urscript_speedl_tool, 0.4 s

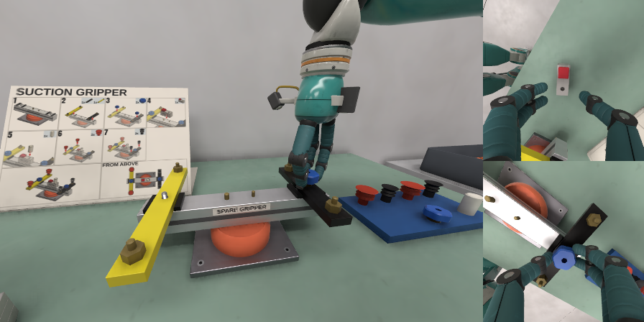R 110 114 247, 0 100 0, 65 0 76, 28, tips 0 -23 145, 12 21 146, -12 22 147. L -275 125 83, -1 100 0, -68 0 74, 48, tips 0 33 146, 12 -32 147, -12 -32 147. Base. Head -24 20. Camera 227, 0 34 94, 100 0 0

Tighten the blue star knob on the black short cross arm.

speedl(in_tool([0.000, 0.001, 0.000, 0.00, 0.00, 0.36]), a=5) # right
rq_move(227) # right
set_thumb([0.000, 0.000, 0.000]) # right
set_index([0.000, 0.000, 0.000]) # right
set_middle([0.000, 0.000, 0.000]) # right
speedl(in_tool([0.000, 0.000, 0.000, 0.00, 0.00, 0.00]), a=5) # left
rq_move(157) # left
set_thumb([0.000, 0.000, 0.000]) # left
set_index([0.000, 0.000, 0.000]) # left
set_middle([0.000, 0.000, 0.000]) # left
set_base([0.000, 0.000, 0.000])
set_head([0.00, 0.00])
